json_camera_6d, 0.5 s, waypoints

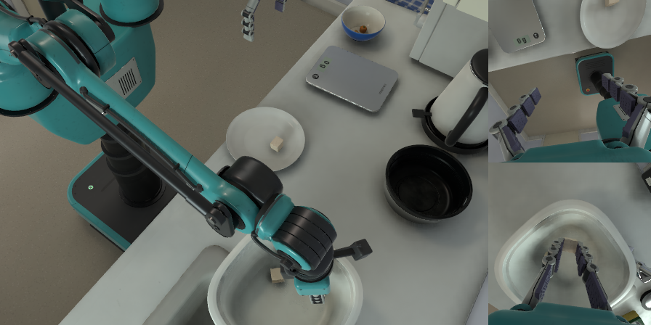R 133 228 753, 21 51 84, -1 86 -52, 24. L 49 -332 986, 0 51 86, -59 69 -41, 116. Camera 878, -1 -52 -86
{"right": {"position": [0.133, 0.228, 0.753], "rotation": [0.977, -0.101, -0.188, -0.010, 0.857, -0.515], "gripper": 0.024}, "left": {"position": [0.049, -0.332, 0.986], "rotation": [0.807, 0.505, -0.306, -0.590, 0.693, -0.414], "gripper": 0.116}}

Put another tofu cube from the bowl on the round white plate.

{"right": {"position": [0.123, 0.166, 0.739], "rotation": [0.976, -0.045, -0.215, -0.073, 0.856, -0.513], "gripper": 0.024}, "left": {"position": [0.050, -0.332, 0.986], "rotation": [0.807, 0.504, -0.307, -0.590, 0.693, -0.413], "gripper": 0.116}}
